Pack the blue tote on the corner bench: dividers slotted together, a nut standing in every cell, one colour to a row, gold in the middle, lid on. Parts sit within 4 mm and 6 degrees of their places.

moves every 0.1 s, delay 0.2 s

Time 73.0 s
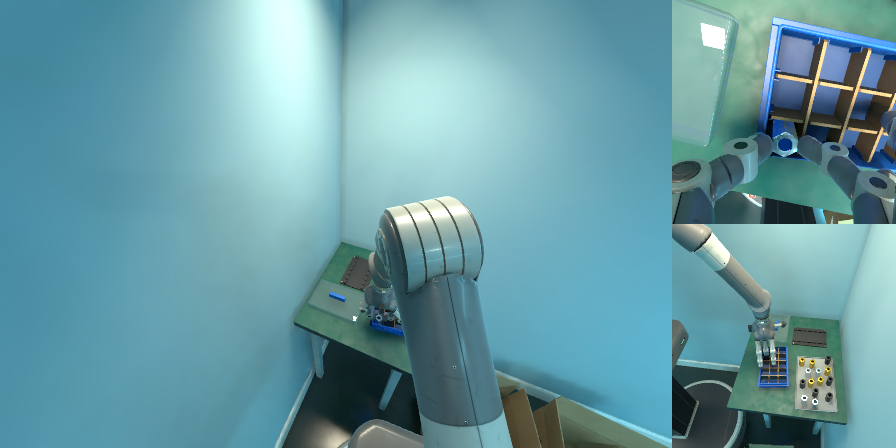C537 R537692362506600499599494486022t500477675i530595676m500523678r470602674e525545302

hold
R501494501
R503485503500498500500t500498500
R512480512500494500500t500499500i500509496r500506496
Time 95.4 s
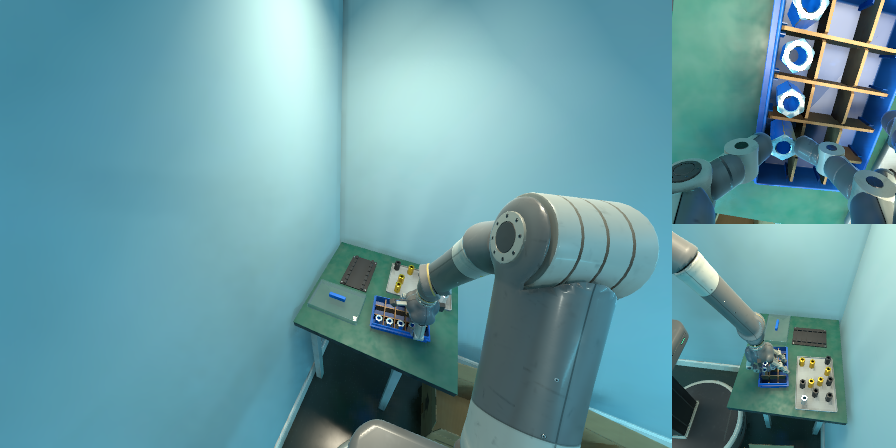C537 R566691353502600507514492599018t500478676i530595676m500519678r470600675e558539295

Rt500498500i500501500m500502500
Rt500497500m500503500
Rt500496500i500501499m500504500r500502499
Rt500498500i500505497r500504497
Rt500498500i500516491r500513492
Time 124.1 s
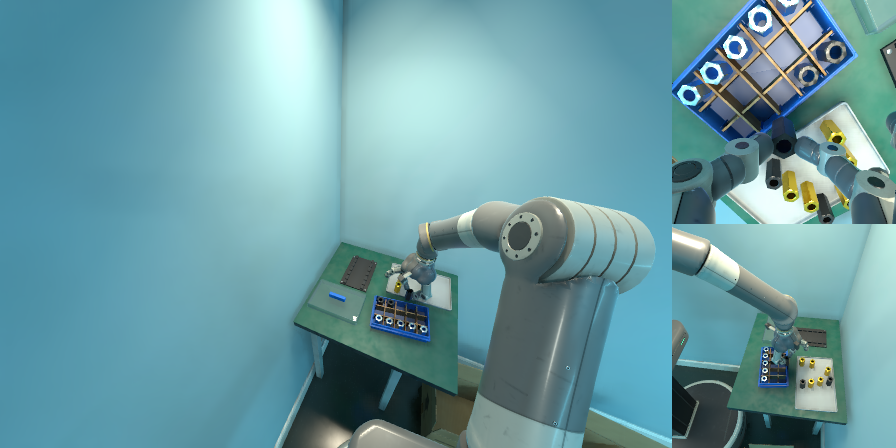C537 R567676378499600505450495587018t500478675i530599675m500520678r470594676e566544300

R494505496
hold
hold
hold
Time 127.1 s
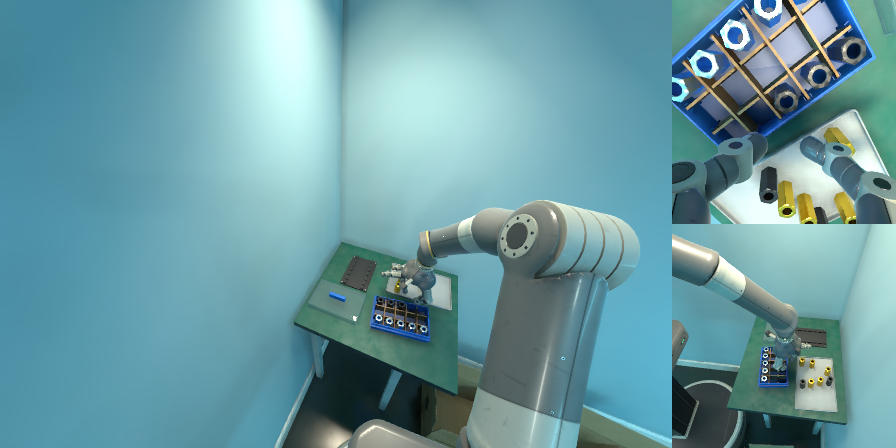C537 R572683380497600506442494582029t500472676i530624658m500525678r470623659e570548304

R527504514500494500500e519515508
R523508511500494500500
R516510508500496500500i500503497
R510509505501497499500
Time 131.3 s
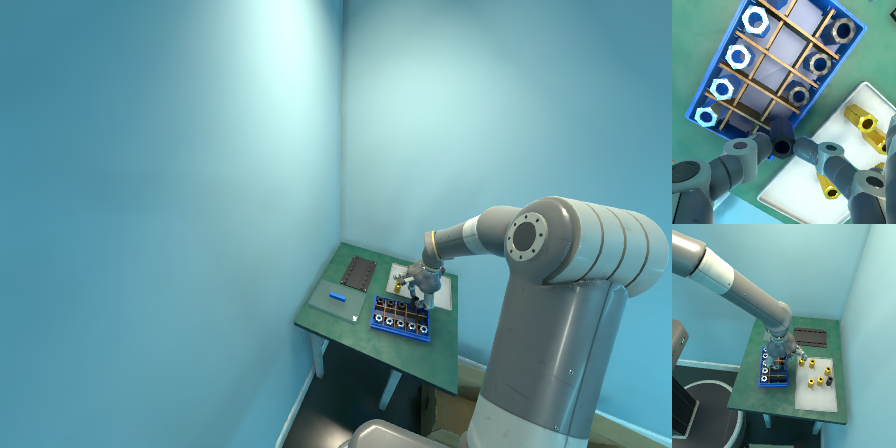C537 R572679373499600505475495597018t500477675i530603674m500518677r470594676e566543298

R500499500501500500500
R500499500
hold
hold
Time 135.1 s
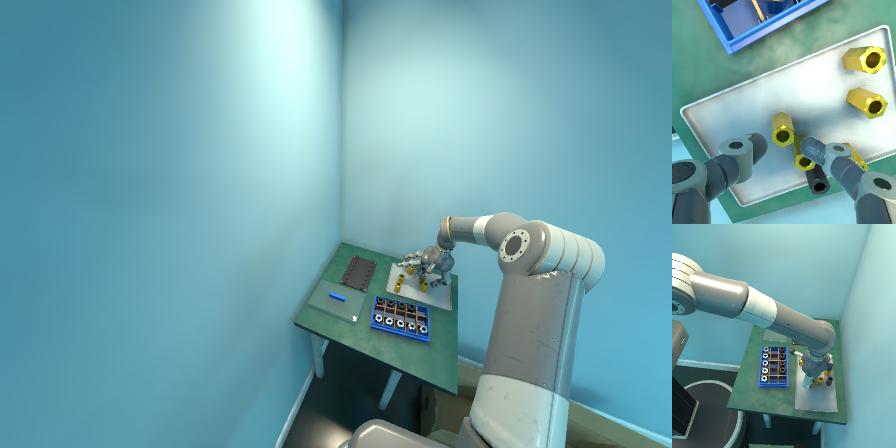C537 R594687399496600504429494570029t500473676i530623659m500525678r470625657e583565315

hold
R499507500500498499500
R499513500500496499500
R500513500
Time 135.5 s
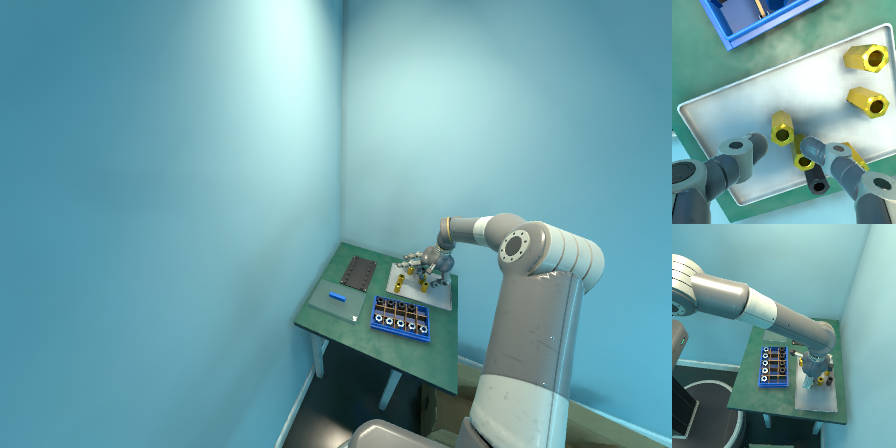C537 R594687399496600504428494569029t500473676i530623659m500525678r470625657e583565315

R501510500
R501505500
hold
hold
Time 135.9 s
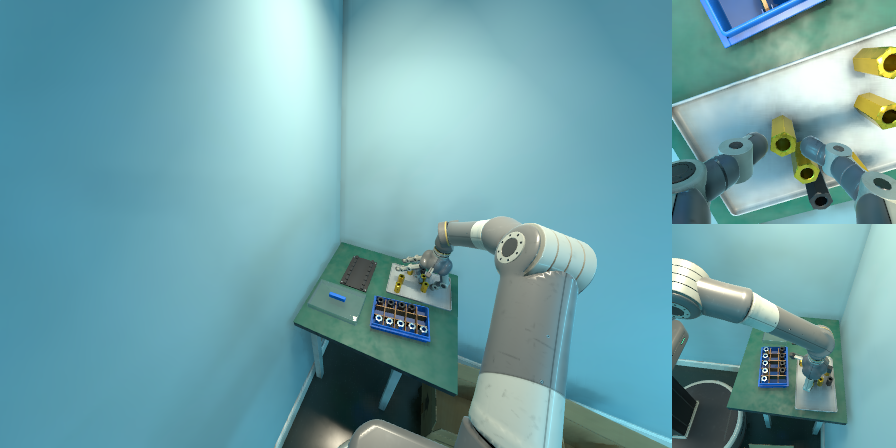C537 R594692399497600504426495567029t500473676i530623659m500525678r470625657e583568316

hold
Rt500504500i500502498m500495500
hold
Rt500504500m500495500
Rt500504500m500495500
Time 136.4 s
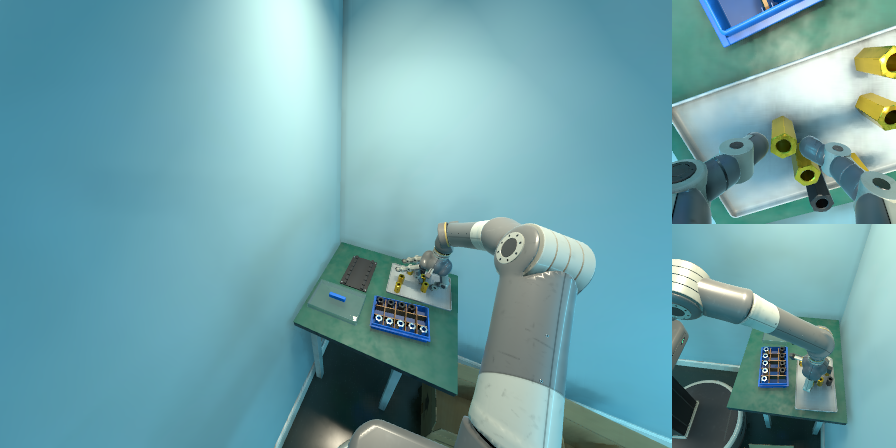C537 R594692399497600504426495567025t500474676i530622659m500523678r470625657e584568317

Rt500501500m500498499
Rt500505499i500501499m500491497r500497503
Rt500510496i500497502m500484493r500493506
Rt500513495i500493505m500480492r500493506
R500494500i500492506r500492506
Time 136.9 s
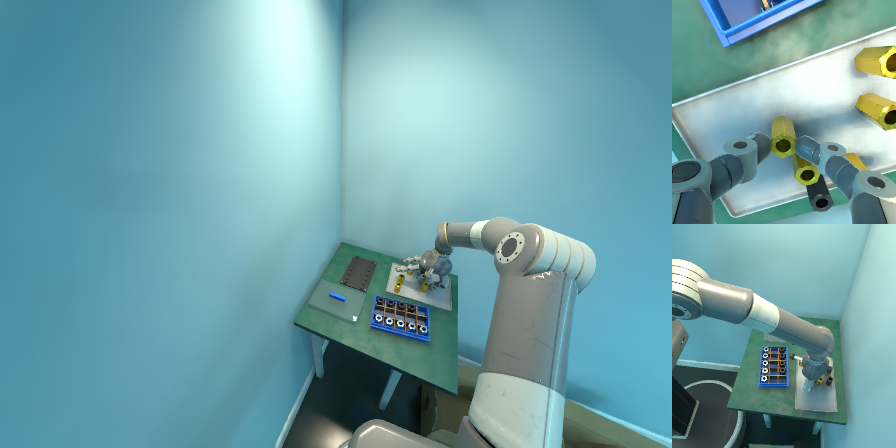C537 R594692399497600504426495567019t500477676i530621660m500520678r470624658e584568317

R500483501t500513495i500495503m500480492r500492506
R495473498i500498501r500492506
R486468492500499500500r500492505
R473471486i500503498r500492505
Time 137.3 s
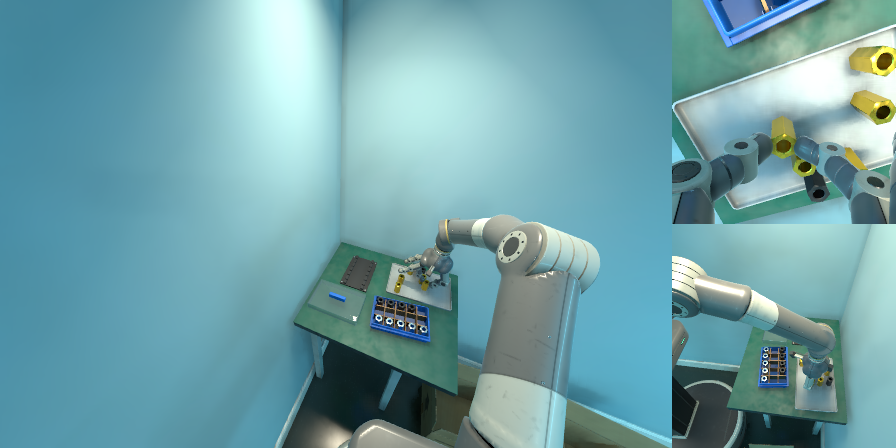C537 R594688399497600504426495567018t500478675i530607671m500519677r470614666e583566315

R460479479499499500500r500492505
R452487476499498500500r500492505
R448491475500498500500
R448494474500498501500
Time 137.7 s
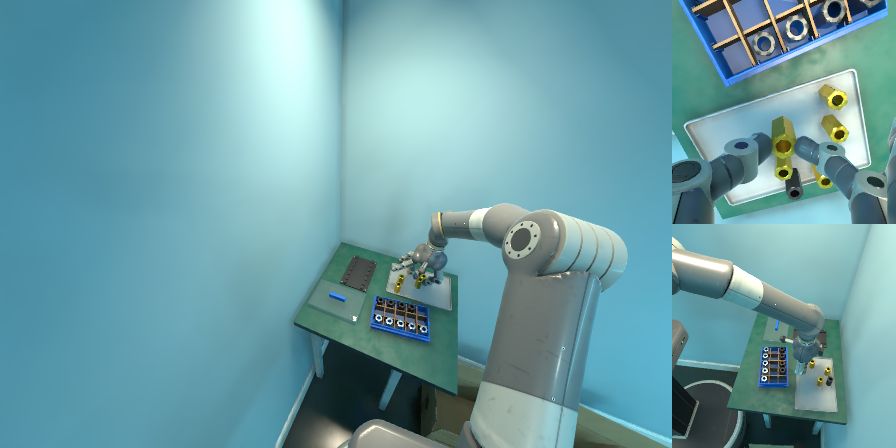C537 R580677392497600504425495566018t500478675i530604673m500519677r470604672e577555309

R451498473
R456502474499499500500
R460504477499498500500
R466505482
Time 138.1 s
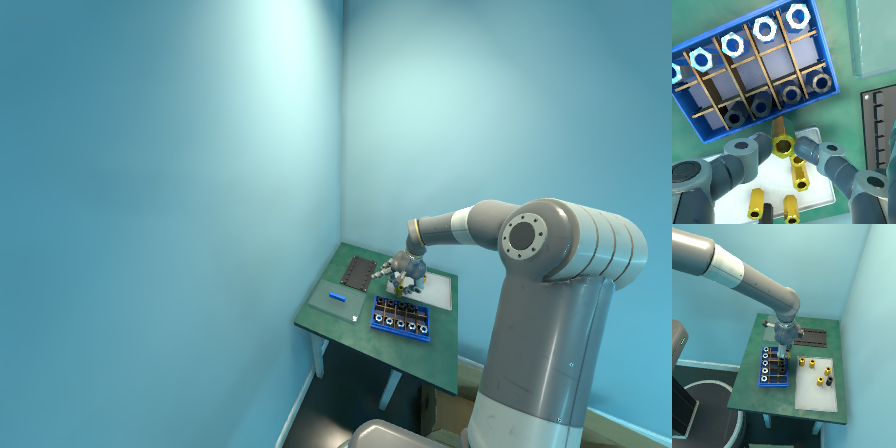C537 R558675381496600505423494564018t500478675i530605672m500519677r470600675e567546302

R474506486
R480507489
R485508492500499500500
R491506495
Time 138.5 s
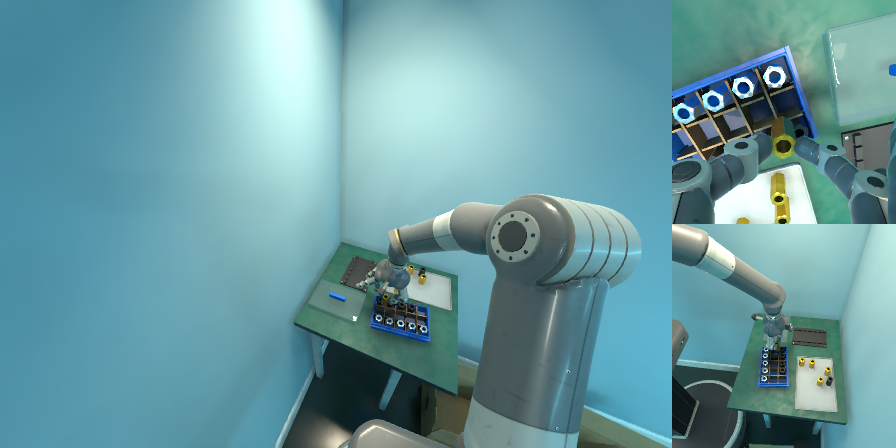C537 R544678373497600504422495563018t500478675i530605672m500519677r470599675e561542299

hold
R500500499499500501500
hold
hold
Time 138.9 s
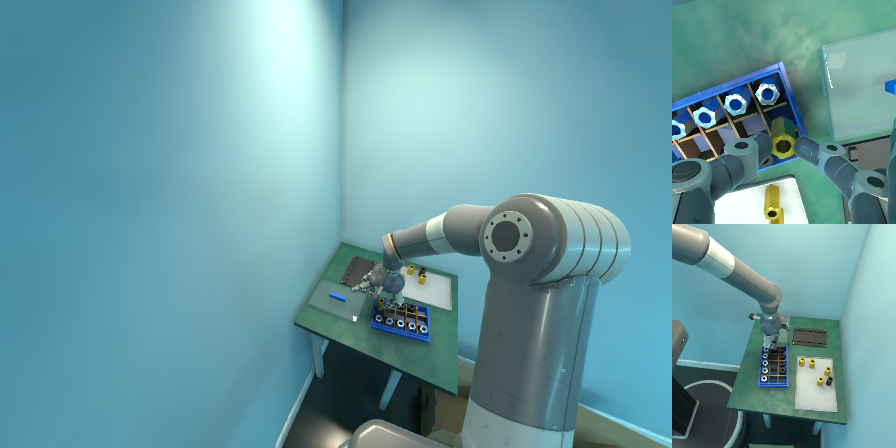C537 R541680371497600504422495562018t500478675i530605672m500519677r470599675e559542300

R500508501
R501517501500500501500
R501521500
R500520499
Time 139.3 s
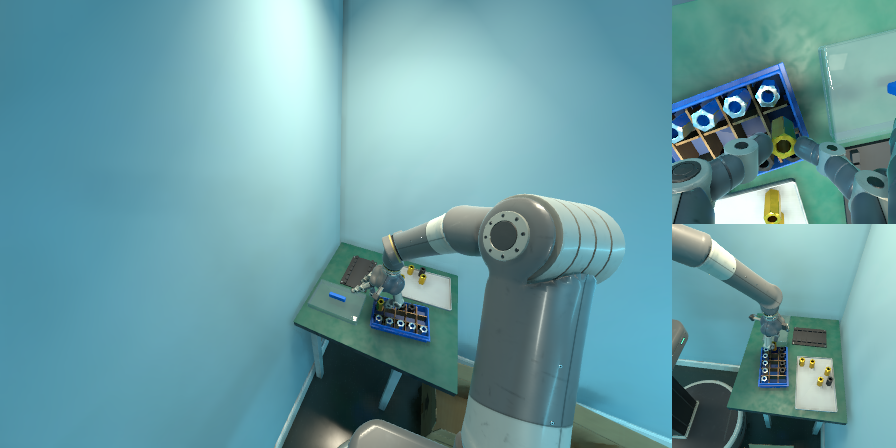C537 R541683371496600503422495562018t500478675i530605672m500519677r470599675e559543301

R499516499
R500512500
R501505500
R500501499
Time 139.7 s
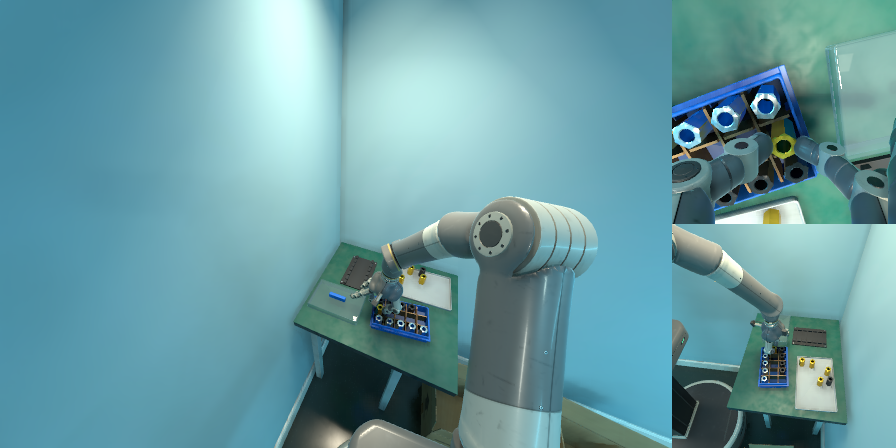C537 R541691371495600503422494562018t500478675i530605672m500519677r470599675e560547306

hold
R500500500
Rt500510497i500502499m500485495
Rt500503499i500501500m500495499
Rt500499500m500501500
Rt500498500m500502500
Rt500497500m500503500
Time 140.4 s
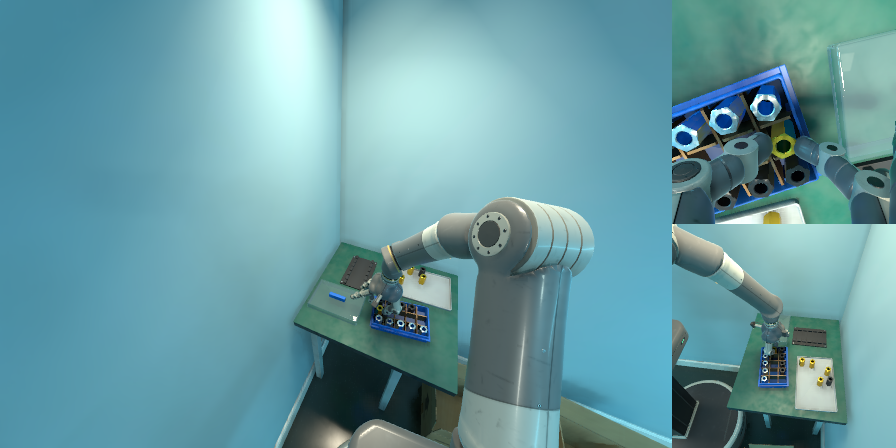C537 R541692371495600504422494562018t500477675i530606672m500519678r470599675e560548307

Rm500503500
Ri500502499m500503500r500502499
Rm500503500
R500499500m500503500
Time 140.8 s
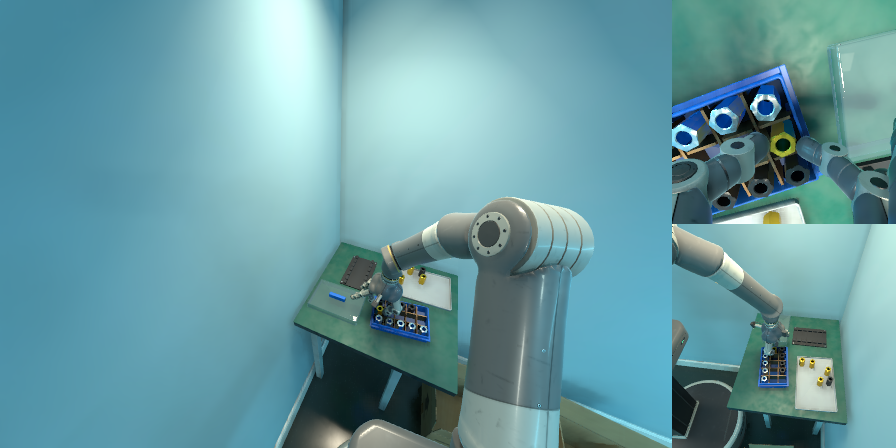C537 R541692371495600504422494562024t500474676i530605672m500522677r470599675e560548307

R503492503500498500500
R507484508500496500500i500506496r500508495
R515480517500494500500i500510493r500513492
R522481525500492500500t500499500i500512491r500518488
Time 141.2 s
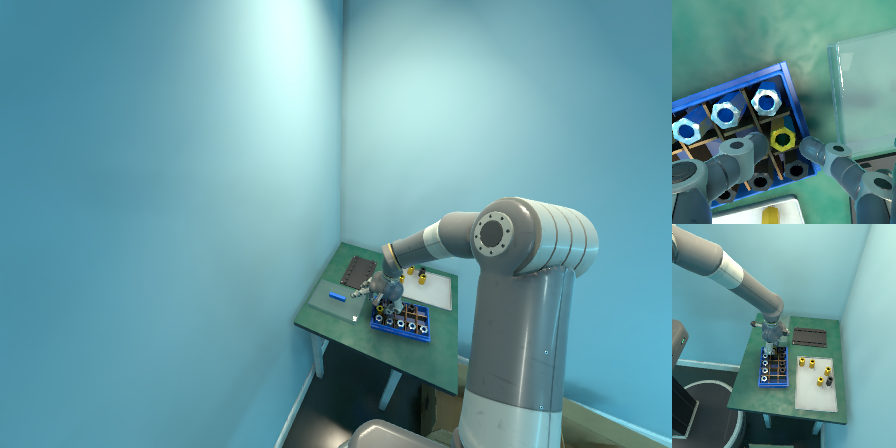C537 R542689372495600504420494560028t500473676i530607671m500525677r470601674e561548306

R528487532500491500500i500510492r500515489
R530493534500491500500i500509492r500510492
R529498533500492499500i500505496m500500501r500505496
R525502529501493499500i500505496r500503497
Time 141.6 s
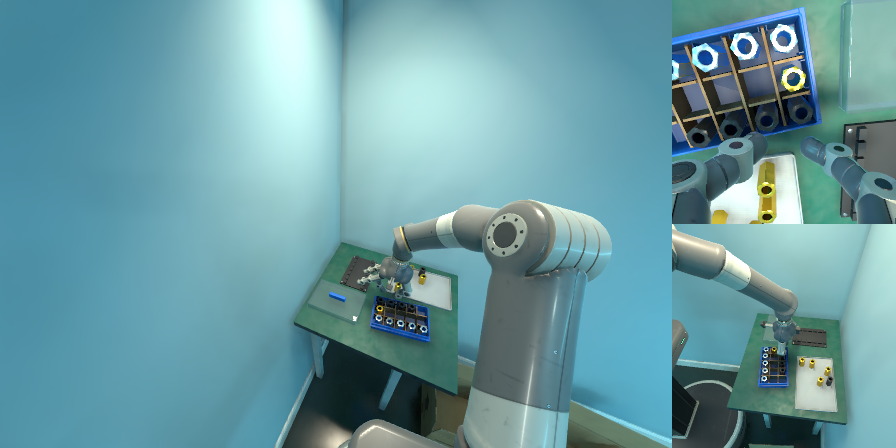C537 R552682384495600503413494550029t500473676i530618663m500525677r470620661e566549307

R520506523501494500500i500505496r500502498
R517508518500495500500
R513509513500496499500
R507509508501497499500r500501499
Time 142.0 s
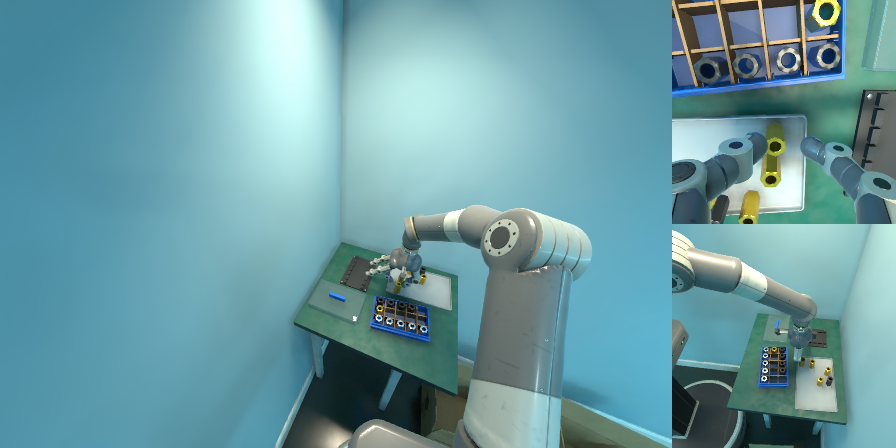C537 R562684396495600502409494540029t500473676i530623659m500526678r470624658e572558313

R502505504501498500500
R501501501
hold
hold
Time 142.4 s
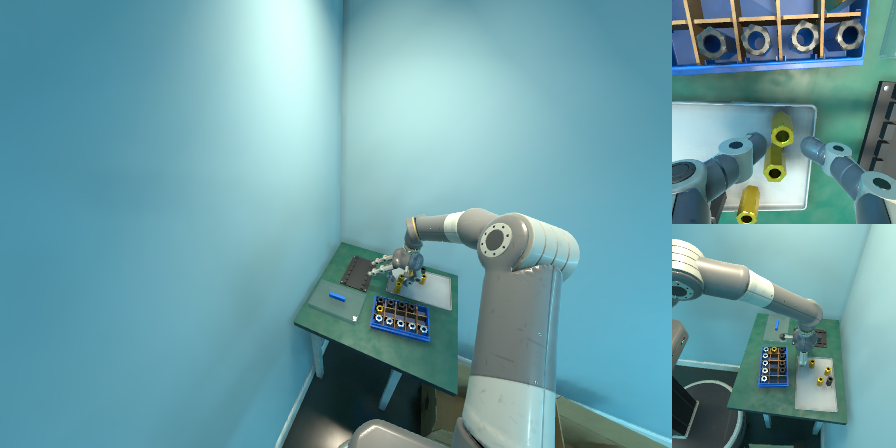C537 R565687399495600502407494536029t500473676i530624657m500525678r470625657e574562317

R500507501500502500500
R500514501500504500500
R499514501500503500500
R499509500
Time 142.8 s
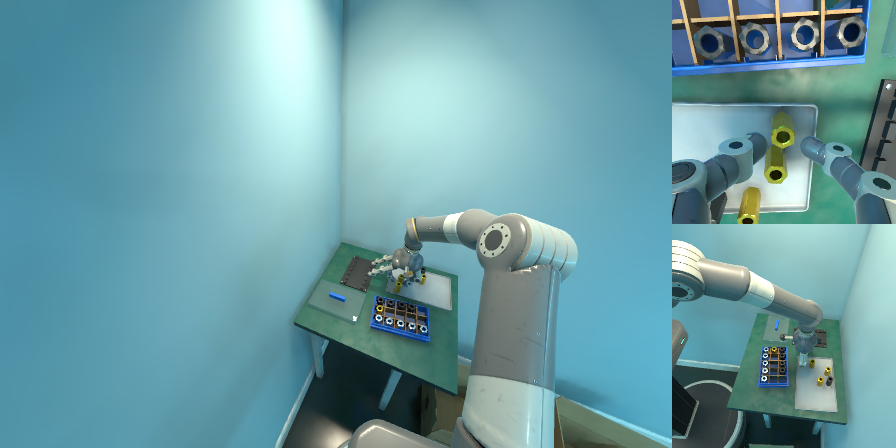C537 R565689399495600503408494538029t500473676i530624657m500525678r470625657e574563317

hold
R500501500
hold
hold
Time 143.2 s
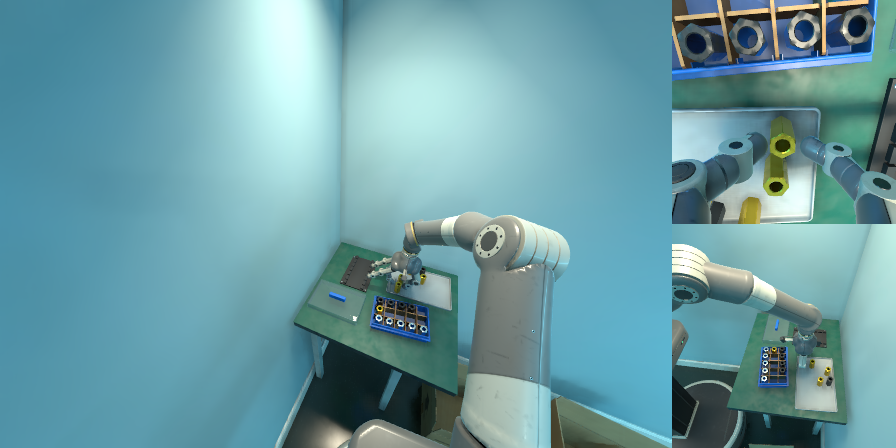C537 R565692400495600503408494540029t500473676i530624657m500525678r470625657e574565319

R500501500
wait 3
Rt500505500m500494500
hold
Rm500494500
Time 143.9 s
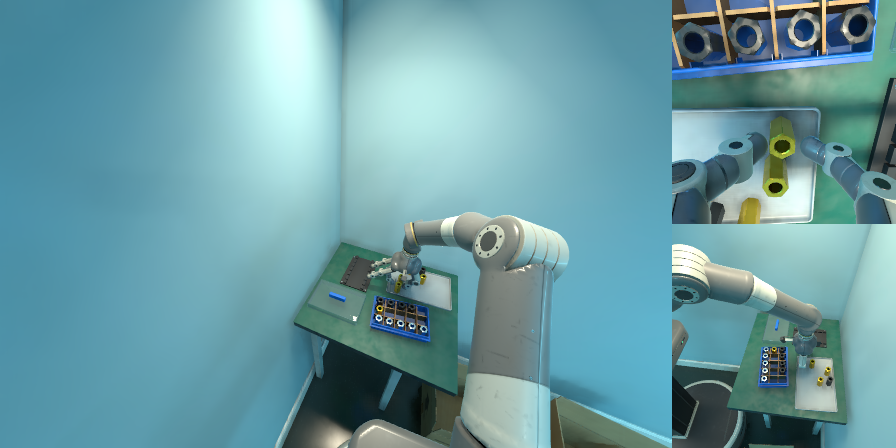C537 R565693400495600503408494540029t500473676i530624657m500525678r470625657e574565319

Rt500499500m500494500
Rt500503499m500495498r500499501
Rt500508497i500496503m500488495r500494505
Rt500514495i500493506m500482492r500493506
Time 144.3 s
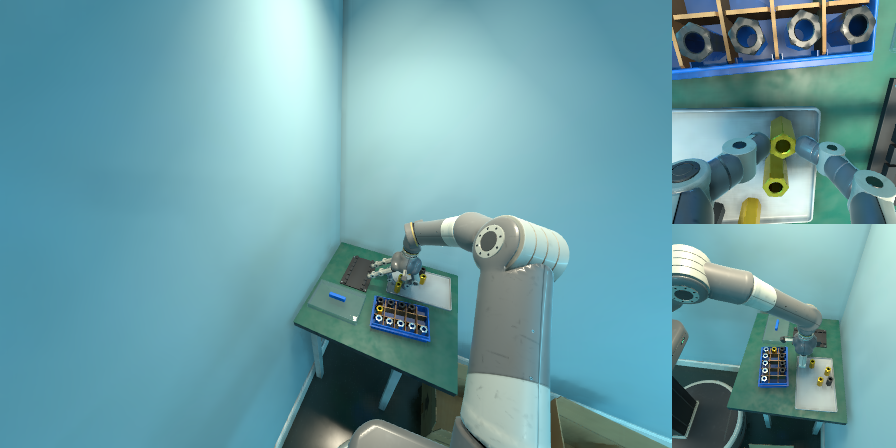C537 R565692400495600503408494540021t500475676i530624657m500520679r470625657e574565319

Rt500515495i500493506m500481492r500492506
R500494500i500492506m500481492r500492506
R500483500i500492506r500492506
R498472496500503500500i500492506r500492505
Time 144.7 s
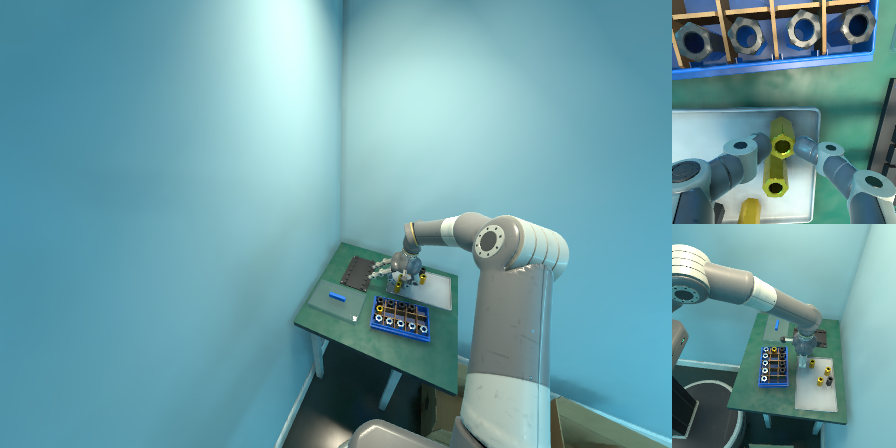C537 R565692399495600503408494540018t500477675i530618663m500518678r470617663e574565319

R494463487500508500500i500492505r500492505
R487465474500514500500i500492505r500492505
R481475460500518500500r500492505
R479487455500519500500i500494503r500492505
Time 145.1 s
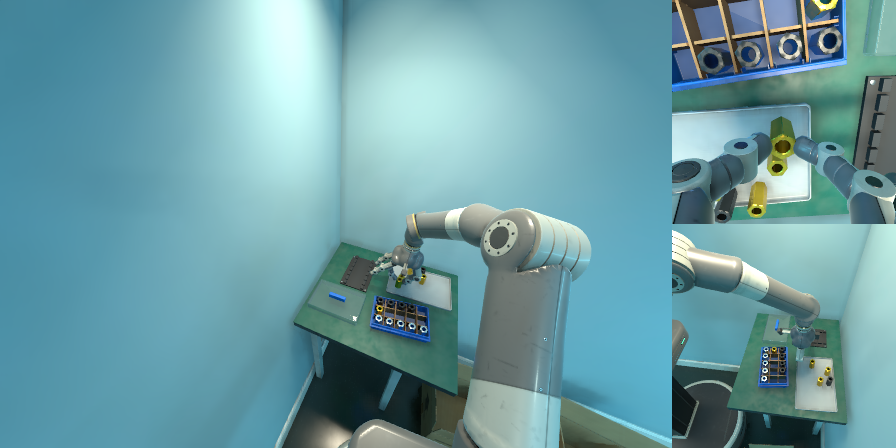C537 R563679396495600504412494548018t500477675i530607670m500518678r470607670e572558313

R480496457499518500500r500493503
R483503464499516500500i500496502
R486507473499513500500i500495502r500497501
R490509481499510500500r500498501
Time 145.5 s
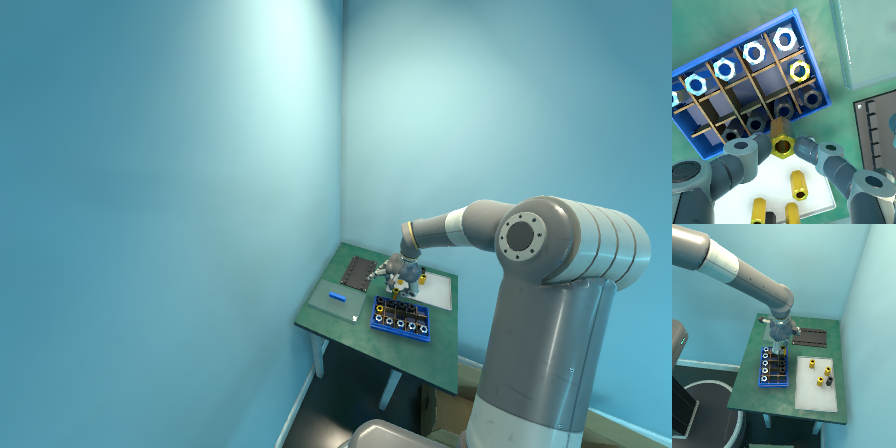C537 R554675377497600505429494570018t500477675i530600674m500518678r470597675e564543300

R494510487499507500500
R497508493499504501500i500498501
hold
R500500499
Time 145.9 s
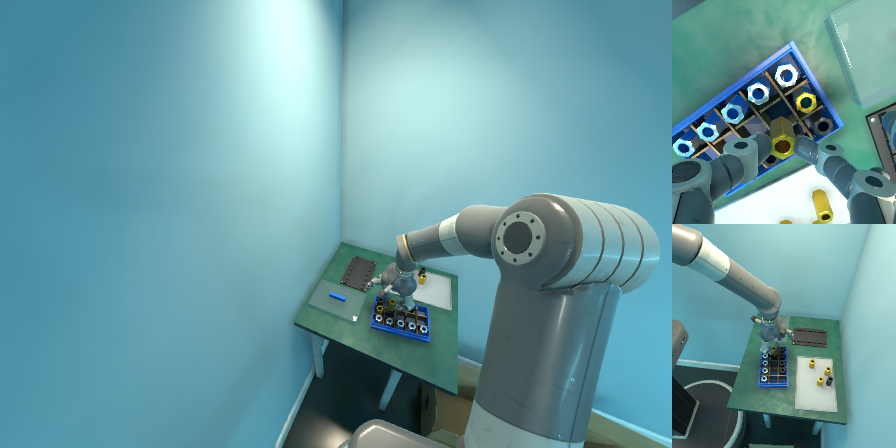C537 R550679369498600505440495580018t500477675i530596676m500518678r470595676e560540297

hold
hold
R500508500
R500518500
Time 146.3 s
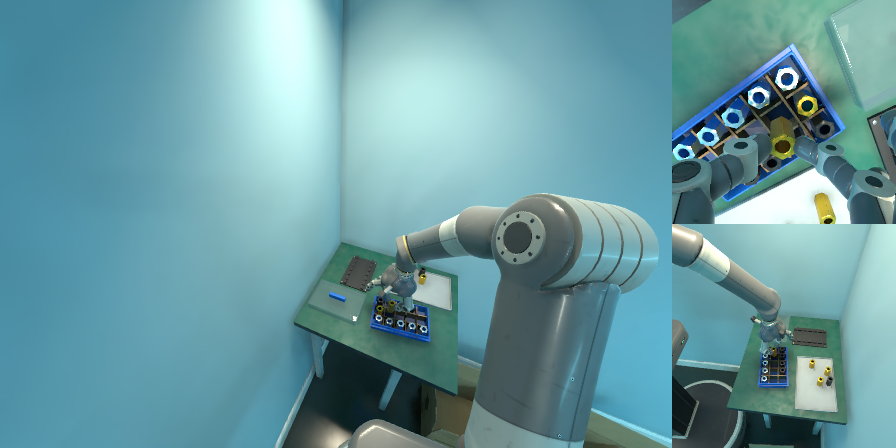C537 R550679369497600505440494580018t500477675i530595676m500518678r470595676e560541297

R500522500501500500500
R500521500
R501516499
R500512499
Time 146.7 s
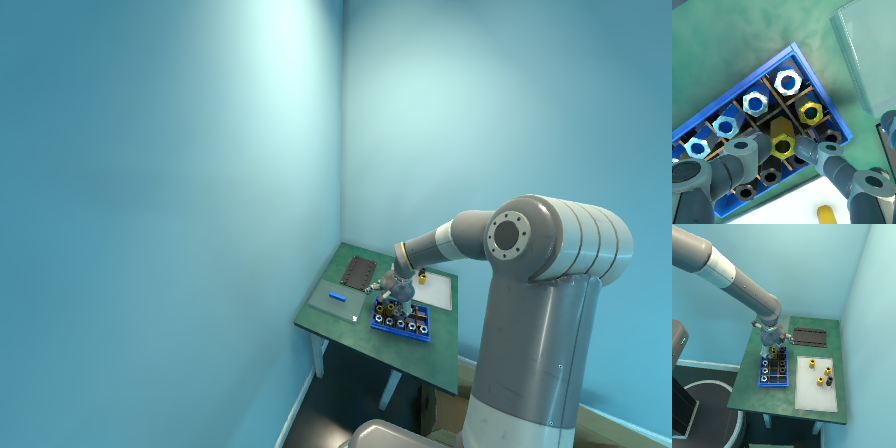C537 R550687369497600505440494580018t500477675i530595676m500518678r470595676e561543301

hold
R500501499
hold
hold
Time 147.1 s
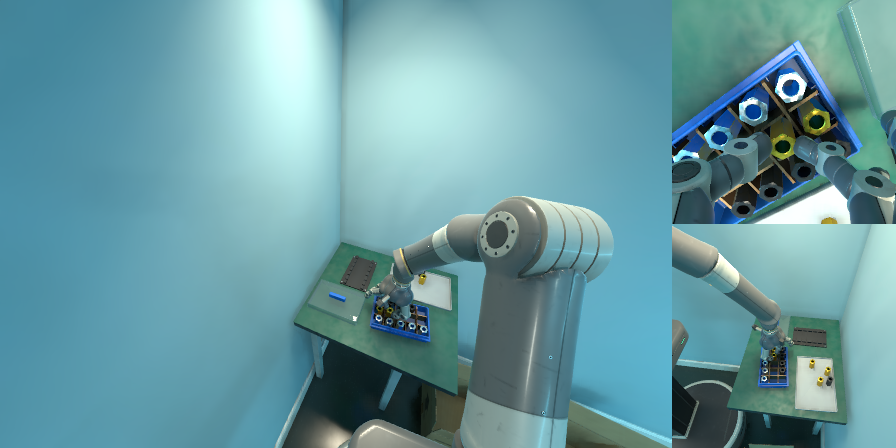C537 R550692369497600506440494580018t500477675i530595676m500518678r470595676e561546304

Rt500510496m500485494
Rt500503499m500495498
Rt500499500m500501500
Rt500498500m500502500
Rt500497500m500503500
R500500500t500496500m500503500
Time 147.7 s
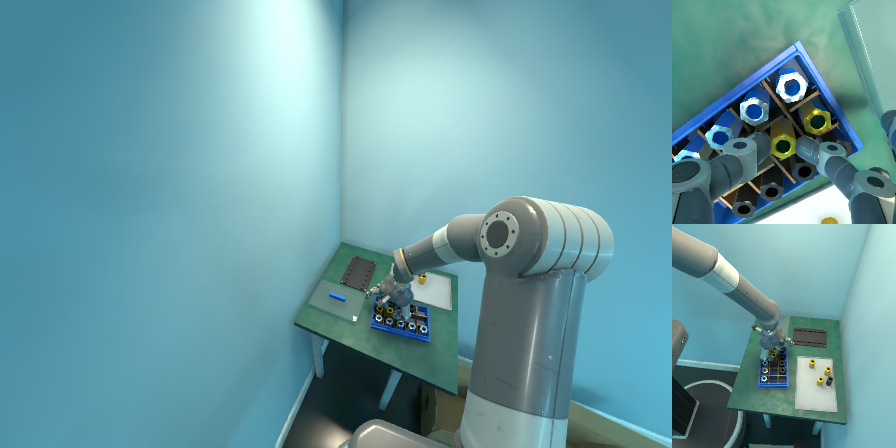C537 R550692368497600506440494580021t500476676i530595676m500520678r470595676e561546304

Rt500497500
Rt500499500i500514492m500503500r500515492
R500498500i500517491r500517491
R501490502500503500500i500517490r500519488
R503482507500507500500i500515489r500516489
